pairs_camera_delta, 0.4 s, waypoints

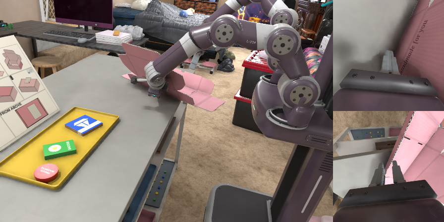R 134 -231 1270, -38 91 18, -2 19 -98, 24. L -39 -80 1081, 1 26 96, 26 -93 25, 0. Base. Camera 1283, 10 -88 -47

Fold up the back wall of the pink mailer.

R: position x=-1 y=+5 z=-8 rotation rx=-8.1 ry=+17.4 rz=+7.2 | L: position x=+0 y=+0 z=+0
